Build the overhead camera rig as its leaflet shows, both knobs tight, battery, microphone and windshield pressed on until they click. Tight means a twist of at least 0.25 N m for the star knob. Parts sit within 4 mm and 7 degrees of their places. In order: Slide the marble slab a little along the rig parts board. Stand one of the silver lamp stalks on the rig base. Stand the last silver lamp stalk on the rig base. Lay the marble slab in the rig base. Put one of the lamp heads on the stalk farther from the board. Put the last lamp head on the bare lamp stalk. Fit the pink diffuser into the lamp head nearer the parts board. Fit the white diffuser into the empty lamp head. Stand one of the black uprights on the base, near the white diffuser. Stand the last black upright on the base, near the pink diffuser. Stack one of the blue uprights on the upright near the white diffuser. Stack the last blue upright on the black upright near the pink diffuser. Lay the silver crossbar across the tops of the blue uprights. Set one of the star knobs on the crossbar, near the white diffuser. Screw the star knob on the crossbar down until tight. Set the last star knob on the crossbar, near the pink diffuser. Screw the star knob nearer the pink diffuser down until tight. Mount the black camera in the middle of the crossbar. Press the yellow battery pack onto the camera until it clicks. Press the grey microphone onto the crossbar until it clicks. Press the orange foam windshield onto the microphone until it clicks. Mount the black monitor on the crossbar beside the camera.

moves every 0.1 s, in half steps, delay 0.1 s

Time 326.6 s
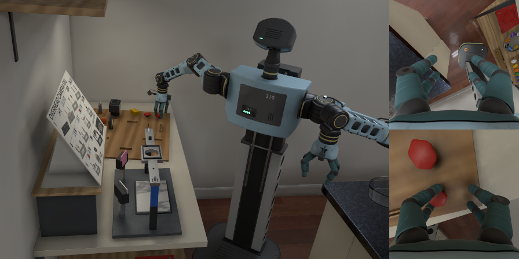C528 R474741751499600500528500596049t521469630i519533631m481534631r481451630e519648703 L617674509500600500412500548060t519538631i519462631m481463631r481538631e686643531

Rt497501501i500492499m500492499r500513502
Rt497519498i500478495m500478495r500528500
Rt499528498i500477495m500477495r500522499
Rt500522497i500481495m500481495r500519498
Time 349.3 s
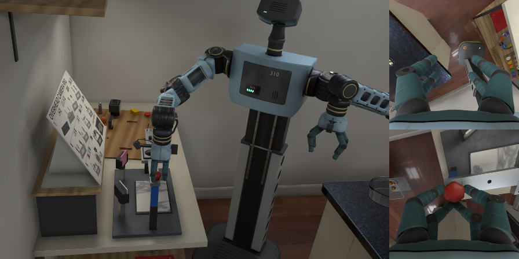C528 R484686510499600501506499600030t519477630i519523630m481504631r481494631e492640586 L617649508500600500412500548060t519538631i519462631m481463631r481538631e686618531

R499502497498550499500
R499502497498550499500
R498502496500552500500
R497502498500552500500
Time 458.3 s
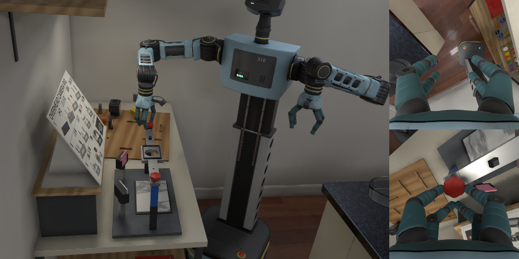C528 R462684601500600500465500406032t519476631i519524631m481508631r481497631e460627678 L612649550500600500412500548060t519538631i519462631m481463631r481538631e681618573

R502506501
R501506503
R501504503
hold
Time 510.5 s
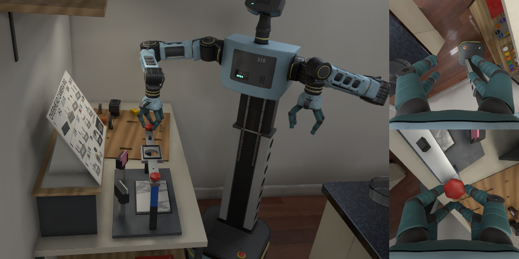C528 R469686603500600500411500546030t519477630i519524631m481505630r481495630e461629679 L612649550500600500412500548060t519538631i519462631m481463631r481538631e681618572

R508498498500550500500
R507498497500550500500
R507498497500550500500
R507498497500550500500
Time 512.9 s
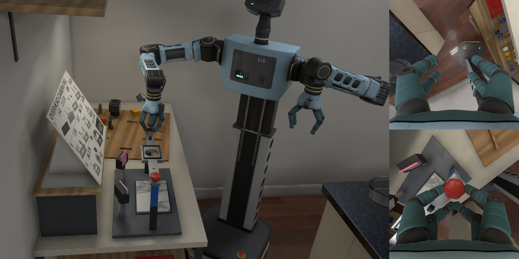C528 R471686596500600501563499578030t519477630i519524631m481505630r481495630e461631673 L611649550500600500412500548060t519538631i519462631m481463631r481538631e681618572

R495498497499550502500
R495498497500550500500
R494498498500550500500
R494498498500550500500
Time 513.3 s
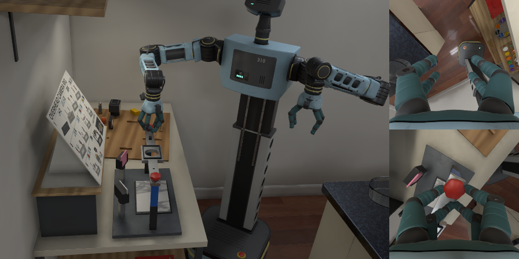C528 R470686595500600500583500556030t519477630i519524631m481505630r481495630e461632672 L612649550500600500412500548060t519538631i519462631m481463631r481538631e681618572

R494498498500550500500
R494498498500550500500
R494498501500550500500
R494498501500550500500
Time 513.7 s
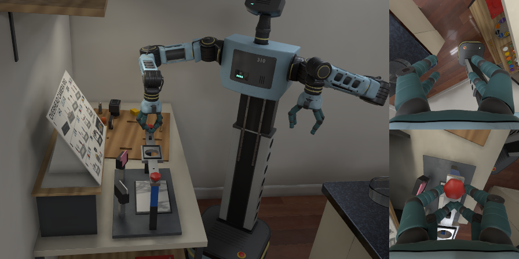C528 R469686595500600501595499530030t519477630i519524631m481505630r481495630e461632671 L611649550500600500412500548060t519538631i519462631m481463631r481538631e681618572

R494498501500550500500
R493498503500550500500
R493496503499550502500
R493498503500550500500
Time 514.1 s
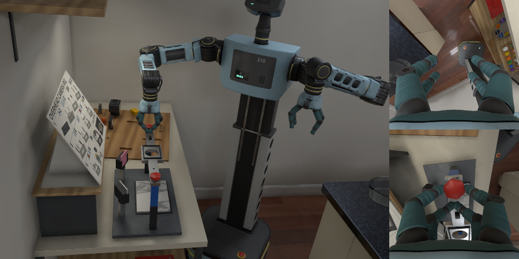C528 R467686595501600500600499501030t519477630i519524631m481505630r481495630e462632671 L611649550500600500412500548060t519538631i519462631m481463631r481538631e681618572

R493498503500550500500
R495498504500550500500
R495498504500550500500
R494498506500550500500
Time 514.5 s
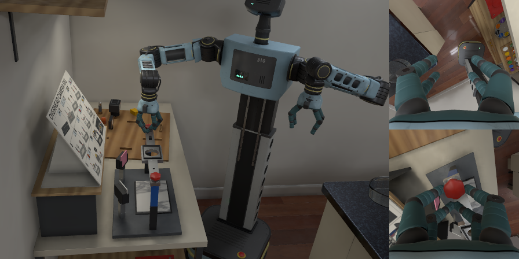C528 R466686595501600500596499472030t519477630i519524631m481505630r481495630e462633671 L611649550500600500412500548060t519538631i519462631m481463631r481538631e681618572

R494496506500550500500
R494496506500550500500
R494498506500550500500
R496498507500550500500
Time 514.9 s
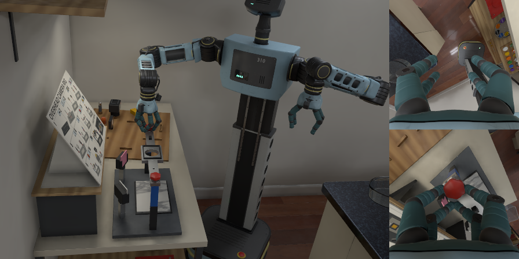C528 R465686595501600500584499445030t519477630i519524631m481505630r481495630e462633672 L611649550500600500412500548060t519538631i519462631m481463631r481538631e681618572

R497498508500546500500
R498496506500540500500
R499496504500526500500
hold
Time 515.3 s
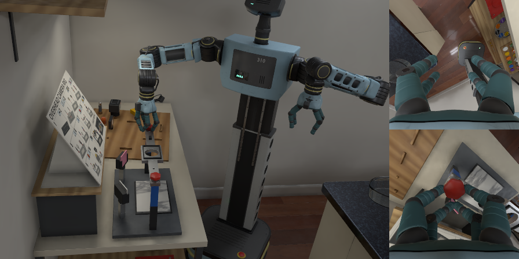C528 R464686596501600500566499425030t519477630i519524631m481505630r481495630e462633673 L611649550500600500412500548060t519538631i519462631m481463631r481538631e681618572

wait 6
R503496502
hold
hold
Rt500514496i500477492m500481489r500519489
Rt500505499i500492498m500493497r500507497
Rt500499500i500501500m500501500r500499500
R502496501t500497500i500503500m500503500r500497500
Rt500495500i500505500m500505500r500495500
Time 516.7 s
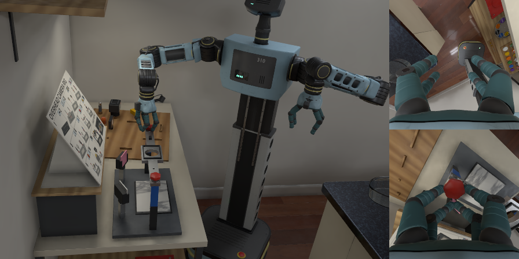C528 R464686596501600500564499423033t519476630i519525631m481506630r481494630e462633673 L611649550500600500412500548060t519538631i519462631m481463631r481538631e681618572

Rt500485500i500515499m500525500r500475500
Rt500485500i500511500m500525501r500475501
Rt500492500i500505500m500521500r500479500
Rt500502500i500499500
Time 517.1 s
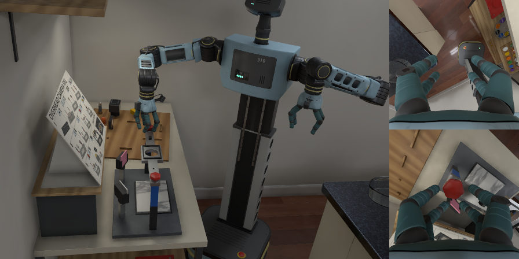C528 R464686596501600500564499423056t519464631i519535631m481523631r481477631e462633673 L612649550500600500412500548060t519538631i519462631m481463631r481538631e681618572

hold
Rm500502500r500498500
hold
hold
hold
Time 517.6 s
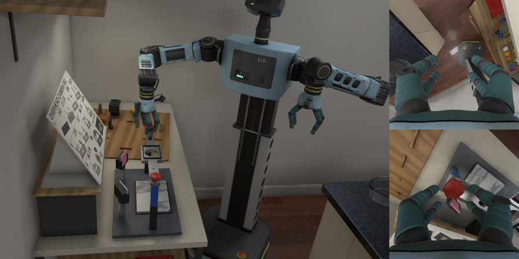C528 R464686596501600500564499423053t519465631i519535631m481534631r481466631e462633673 L612649550500600500412500548060t519538631i519462631m481463631r481538631e681618572

hold
hold
R501500503
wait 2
R502500501500488500500
R503500499500472500500
R507500497500448500500
R509500497500428500500e499494490
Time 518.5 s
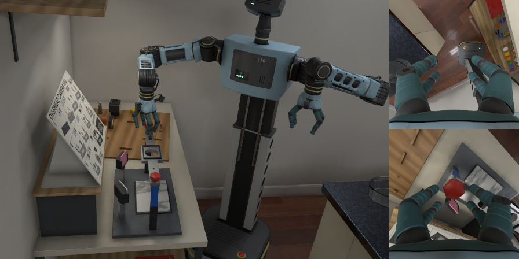C528 R464686596501600500571499429053t519465631i519535631m481534631r481466631e462633673 L612649550500600500412500548060t519538631i519462631m481463631r481538631e681618572

R512498496500408500500
R514498497500394500500
R517498499499386502500
R518498502499384502500
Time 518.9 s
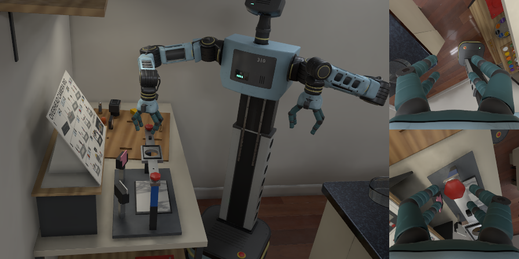C528 R466686595501600501597499476053t519465631i519535631m481534631r481466631e461632672 L612649550500600500412500548060t519538631i519462631m481463631r481538631e681618572

R517500504500384500500
R517500506500382500500
R516500508500382500500
R514498512500382500500
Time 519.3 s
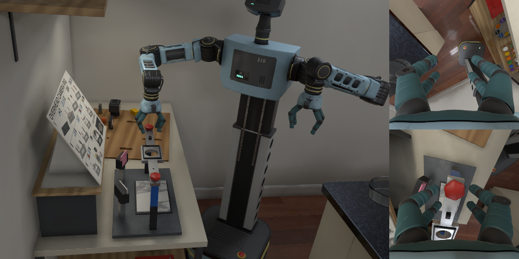C528 R469686596500600501590500543053t519465631i519535631m481534631r481466631e461632672 L612649550500600500412500548060t519538631i519462631m481463631r481538631e681618572

R513498513500384500500
R511498517500384500500
R508500517500382500500
R507500519500382500500e498488513
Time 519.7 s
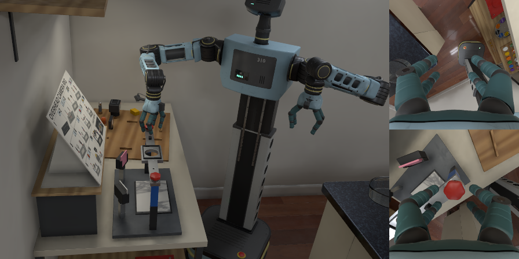C528 R471686598500600500543500590053t519465631i519535631m481534631r481466631e461632673 L612649550500600500412500548060t519538631i519462631m481463631r481538631e681618572

R502500518500382500500
R500498519500384500500
R497498519500384500500
R494498520500384500500
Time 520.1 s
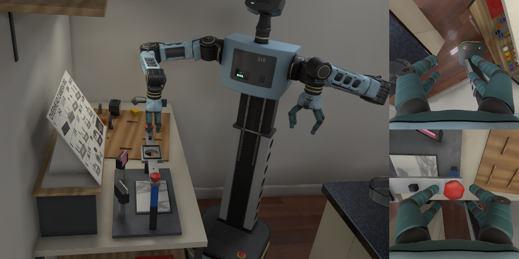C528 R471686600499600500475500597053t519465631i519535631m481534631r481466631e461630676 L612649550500600500412500548060t519538631i519462631m481463631r481538631e681618573

R492498516500382500500
R488498514500382500500
R487500513500382500500
R485500512500382500500
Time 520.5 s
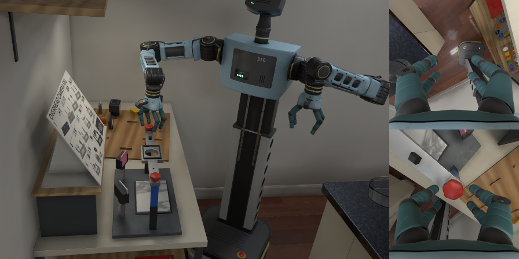C528 R469686603499600500419500559053t519465631i519535631m481534631r481466631e461629679 L612649550500600500412500548060t519538631i519462631m481463631r481538631e681618573

R485500509500382500500
R482498505500384500500
R483498501500384500500
R482498498500384500500
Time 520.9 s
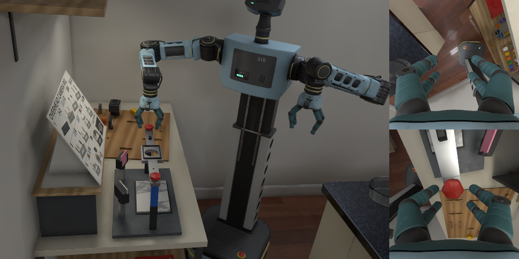C528 R466686604500600500400500494053t519465631i519535631m481534631r481466631e461628680 L612649550500600500412500548060t519538631i519462631m481463631r481538631e681618573

R484500495500382500500
R486500493500384500500
R488500492500392500500e499494487
R491498492500404500500
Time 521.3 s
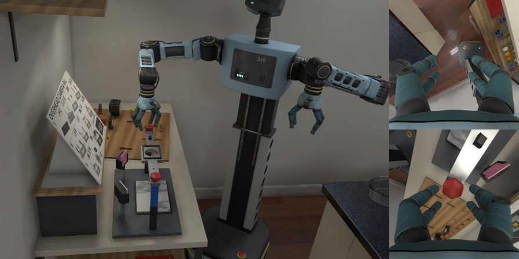C528 R463686602500600500426500433053t519465631i519535631m481534631r481466631e461628679 L612649550500600500412500548060t519538631i519462631m481463631r481538631e681618573

R493498493499424502500
R494498494499444502500
R498500496499466502500
hold
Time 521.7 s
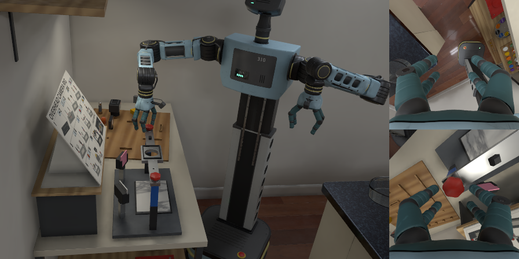C528 R462686601500600500461500408053t519465631i519535631m481534631r481466631e461628678 L612649550500600500412500548060t519538631i519462631m481463631r481538631e681617573

hold
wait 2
R505498503t500503500i500495500m500495500r500505500
R508500503t500512498i500483497m500483496r500518496
Rt500505500i500495500m500495500r500505500
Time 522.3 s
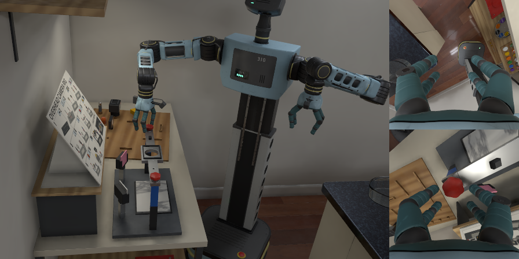C528 R462686601500600499465499406052t519466631i519534631m481533631r481467631e461628678 L612649550500600500412500548060t519538631i519462631m481463631r481538631e681617573

Rt500504500i500496500m500496500r500504500
Rt500503501i500502501m500498501r500502501
Rm500497501
Rt500504501m500496501
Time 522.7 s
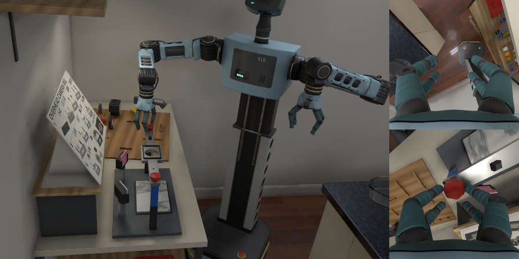C528 R463686601500600499465499406037t519474631i519527631m481524631r481476631e461628678 L612649550500600500412500548060t519538631i519462631m481463631r481538631e681617573

Rt500499500m500496500r500504500
Rt500499500m500495500r500504500
Rm500495500
Rm500495500r500504500
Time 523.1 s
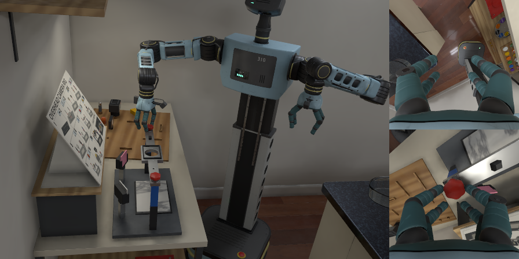C528 R463686601500600499465499406037t519474631i519527631m481520631r481480631e461628678 L612649550500600500412500548060t519538631i519462631m481463631r481538631e681617573

Rm500495500r500504500
Rm500495500
Rm500495500r500504500
Rm500495500r500504500
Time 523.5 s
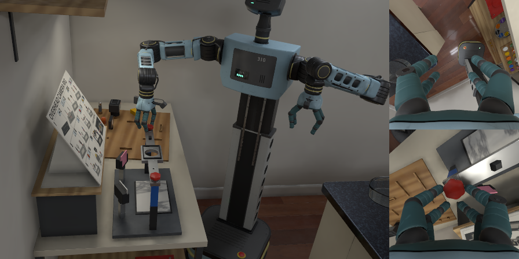C528 R463686601500600499465499406037t519474631i519527631m481514631r481484631e461628678 L612649550500600500412500548060t519538631i519462631m481463631r481538631e681617573

Rm500495500
Rm500495500r500504500
Rm500495500r500504500
Rm500495500
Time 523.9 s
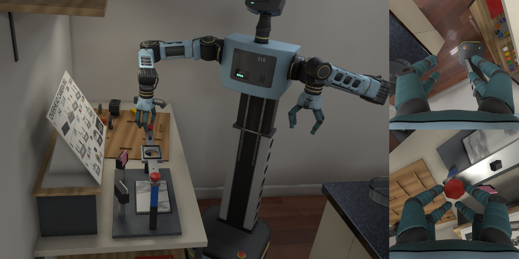C528 R463686601500600499465499406037t519474631i519527631m481508631r481489631e461628678 L612649550500600500412500548060t519538631i519462631m481463631r481538631e681617573

Rr500504500
Rr500504500
hold
Rr500505500
Rt500512497i500483496m500482491r500516492
Rt500505500i500496500m500498499r500504500
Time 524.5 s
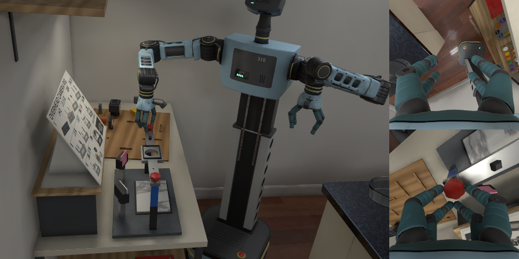C528 R463686601500600499465499406037t519474631i519527631m481506632r481492631e461628678 L612649550500600500412500548060t519538631i519462631m481463631r481538631e681617573

Rt500502500m500495498r500504498
Rt500514496i500479493m500478487r500522488
Rt500526488i500462481m500464472r500536472
Rt500531484i500455473m500458462r500542463
Rm500459463r500541464
Ri500455473m500459463r500541464
Rt500529486i500455472
